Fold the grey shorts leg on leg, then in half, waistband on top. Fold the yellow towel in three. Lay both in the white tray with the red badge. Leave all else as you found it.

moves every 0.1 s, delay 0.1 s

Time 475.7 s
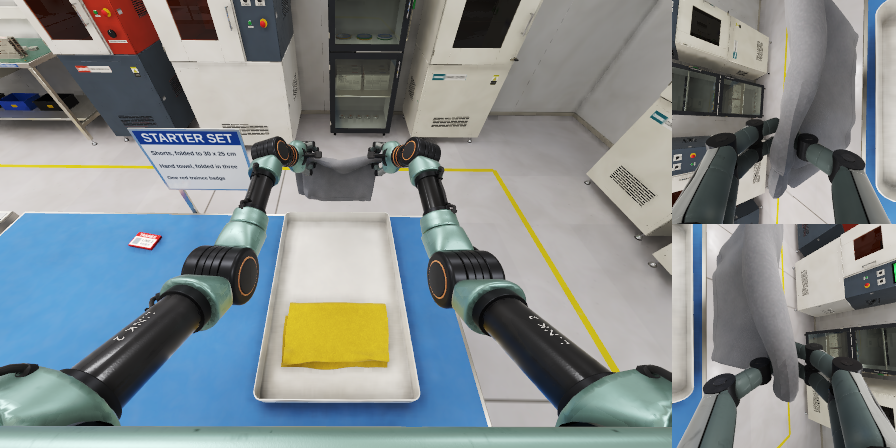C551 R530626420465559573501422563004t500490643i512511646m488511646e553599297 L481626421537559572499578437004t500510643i512489645m488489645e451597299 E500550

Rm500485493
hold
hold
hold
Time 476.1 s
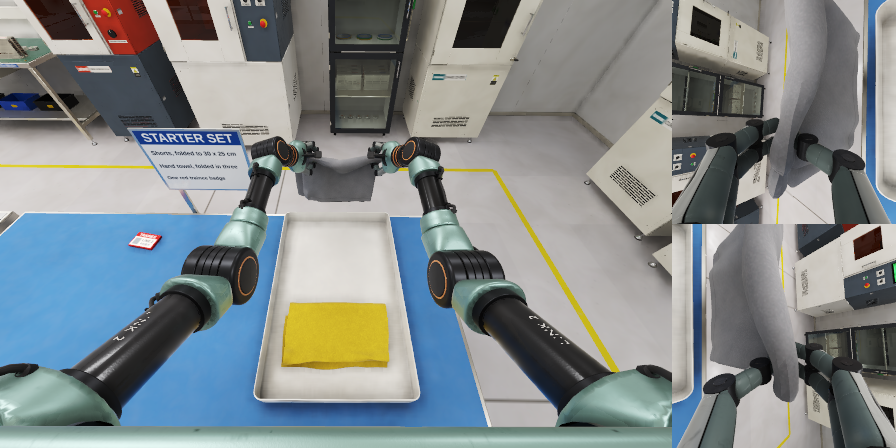C551 R530627420465559573501422563004t500490643i512511646m488511646e553599298 L481626421537559572499578437004t500510643i512489645m488489645e451597299 E500550

hold
hold
hold
hold
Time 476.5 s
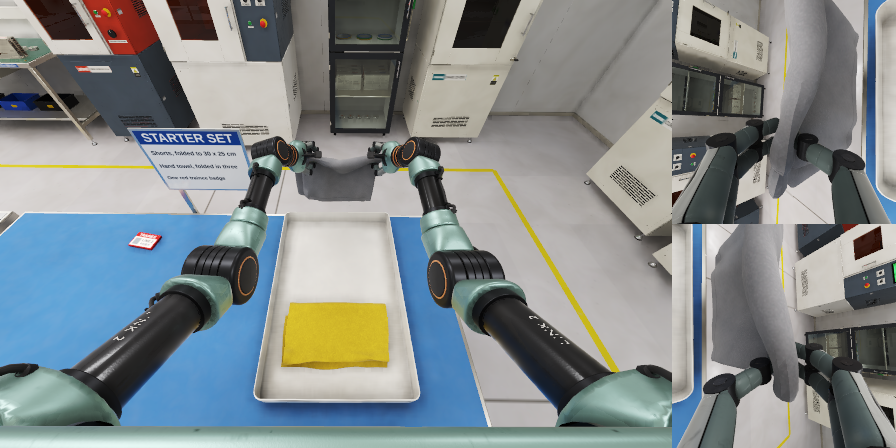C551 R530626420465559573501422563004t500490643i512511646m488511646e553599298 L481626421537559572499578437004t500510643i512489645m488489645e451597299 E500550

hold
hold
hold
hold
